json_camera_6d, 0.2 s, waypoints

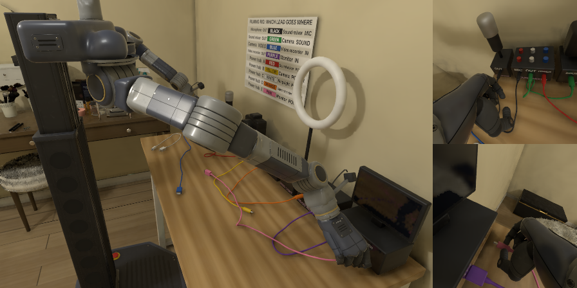R 338 291 660, 27 82 50, 36 40 -84, 1, tips 17 34 106, 19 56 108, 7 45 63, -10 43 56, -22 42 51. L -63 -123 1358, 18 97 18, -54 25 -80, 9, tips 17 -29 107, 18 -64 108, 6 -44 74, -10 -40 66, -21 -39 59. Base. Camera 567, 0 -91 -43
{"right": {"position": [0.338, 0.291, 0.660], "rotation": [0.892, -0.409, 0.193, 0.364, 0.396, -0.843], "gripper": 0.001, "thumb": [0.017, 0.034, 0.106], "index": [0.019, 0.056, 0.108], "middle": [0.007, 0.045, 0.063], "ring": [-0.010, 0.043, 0.056], "little": [-0.022, 0.042, 0.051]}, "left": {"position": [-0.063, -0.123, 1.358], "rotation": [0.822, -0.051, -0.568, -0.539, 0.254, -0.803], "gripper": 0.009, "thumb": [0.017, -0.029, 0.107], "index": [0.018, -0.064, 0.108], "middle": [0.006, -0.044, 0.074], "ring": [-0.010, -0.040, 0.066], "little": [-0.021, -0.039, 0.059]}, "base": [0.000, 0.000, 0.000]}

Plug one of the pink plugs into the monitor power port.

{"right": {"position": [0.350, 0.288, 0.664], "rotation": [0.889, -0.414, 0.197, 0.370, 0.394, -0.841], "gripper": 0.000, "thumb": [0.018, 0.039, 0.104], "index": [0.019, 0.051, 0.105], "middle": [0.007, 0.044, 0.063], "ring": [-0.010, 0.043, 0.056], "little": [-0.021, 0.042, 0.051]}, "left": {"position": [-0.063, -0.123, 1.358], "rotation": [0.822, -0.051, -0.568, -0.539, 0.254, -0.803], "gripper": 0.010, "thumb": [0.017, -0.030, 0.107], "index": [0.018, -0.064, 0.108], "middle": [0.006, -0.043, 0.074], "ring": [-0.010, -0.040, 0.065], "little": [-0.021, -0.039, 0.059]}, "base": [0.000, 0.000, 0.000]}
